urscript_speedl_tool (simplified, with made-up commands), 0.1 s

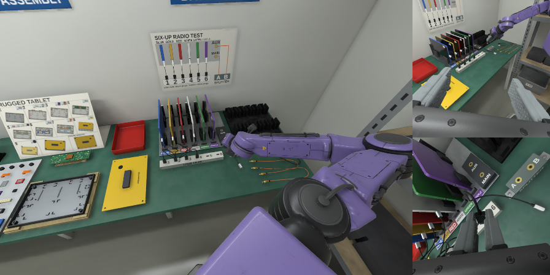R 98 573 492, -14 75 65, 83 44 -33, 16. L -384 347 21, 61 30 73, 72 18 -67, 94. Base. Head -42 47. Camera 1534, 0 73 68, 100 0 0

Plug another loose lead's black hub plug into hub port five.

right: speedl(in_tool([-0.094, -0.075, 0.081, 0.16, 0.40, -0.85]), a=5)
right: rq_move(255)
left: speedl(in_tool([0.000, 0.000, 0.000, 0.00, 0.00, 0.00]), a=5)
left: rq_move(0)
set_base([0.000, 0.000, 0.00])
set_head([0.00, 0.00])
